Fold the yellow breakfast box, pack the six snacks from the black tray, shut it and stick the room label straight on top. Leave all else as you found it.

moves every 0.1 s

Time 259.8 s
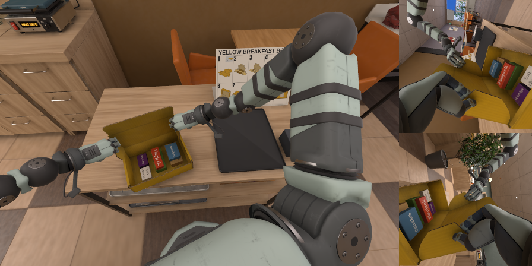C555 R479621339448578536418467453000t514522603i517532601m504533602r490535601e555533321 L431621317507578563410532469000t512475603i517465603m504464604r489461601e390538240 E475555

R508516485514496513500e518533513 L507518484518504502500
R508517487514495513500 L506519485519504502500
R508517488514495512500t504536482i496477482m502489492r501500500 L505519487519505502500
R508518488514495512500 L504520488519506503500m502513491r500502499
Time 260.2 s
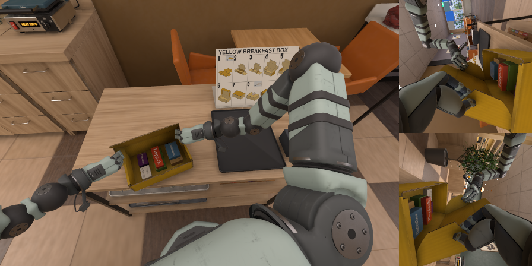C555 R482627333433558547428465440000t514522603i517533602m504533603r490536601e562547326 L433628311509558581408535485000t512474603i517465603m503464604r490460602e385551238 E475555

R507519488513495511500 L504521488517505503500
R506522488509496507500i496476480m502489491 L505524488512503501500
R505526489504498504500 L505528489506502500500
R504529491 L504530491
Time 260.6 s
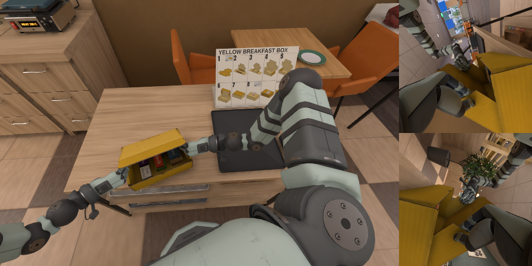C555 R484637329427546550433466434000t512522603i517533602m504533602r491536601e563563329 L435638306510546588406534493000t510474602i517465603m503463605r490459602e383565239 E475555

R503527493 L503529494t509463479i496524482m502514490
R501516496499499500500m502488490r499500500 L501518497
R500506498
hold
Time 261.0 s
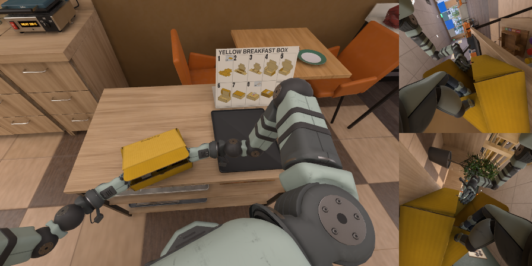C555 R485643328427546550433466434000t511522603i517533602m504534602r490537602e562571329 L435644305510546588406534493000t509473602i517465603m504463605r490459602e383572241 E475555

Rt508535483i496475479m502487490 Lt512464479i496525481m502515489
Rt507528490i497481486m501491493 Lt509471488i497519488m502511493r500502499
Rt502508498i499494497m500497498 Lt502491498i499506497m500503498r500501500
Rt499500500i500501500m500501500r500501500 Lt500501500i500501500m500499500r500499500
Rt500500499 Li499500500
Rt501500500m499501500r500502500 Lt501500500i499500500r500499500
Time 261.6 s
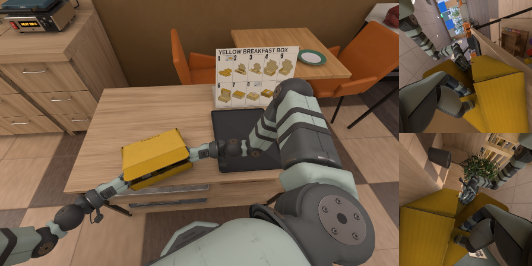C555 R485643327427547550433466434003t510519603i517534602m504535602r490537602e562571329 L435644305511546588406534493001t508475603i518462604m503461605r489458603e383572241 E475555

Ri500501501m500501500r500502500 Lt501500500m500500499r500499500
Rt502499500i500504501m500504500r500504500 Lt501502500i501498500m500496500r500496500
Rt502499500i501511501m500510501r500508500 Lt503506501i501490500m500489500r500492500
Rt503500501i501516502m499514502r500508500 Lt505506501i501484499m500487500r500492499
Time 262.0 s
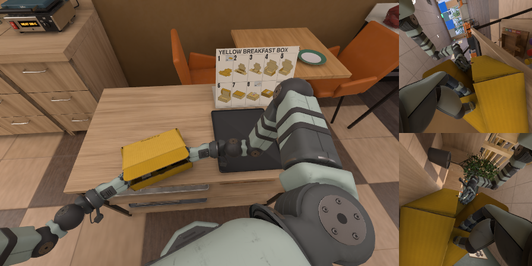C555 R485643327427547549434466434008t511517603i517537603m504539602r490542601e562571329 L435644305511547588406534494007t509478603i517460605m503457605r489454602e383572241 E475555

Ri501515502m500512502r500511501 Lt504503501i500485499r500494500
R502498497t503503501i500509502m500508502 L502498497t502499501i500493501
R507492491t500503500 L504492489t500497501
R512486487499500499500t500503500 L503486482499500500500t500496501
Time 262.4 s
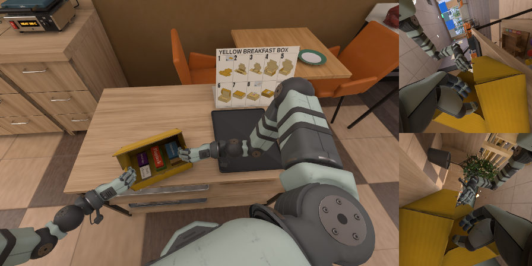C555 R486642326427547549434465434020t513519604i518551605m504552605r490552602e564569328 L436643303511547588406535494021t512480604i518447605m503447605r489448602e383571239 E475555

R518486492496501496500t499503500 L495486481494499499500t500496500
R522490500492502493500t500503500 L486490483489498499500t500496500
R523493507489503491500t500503500 L479493488486497499500t500497500
R522495511489503490500t500503500 L476494491485497498500t500497500
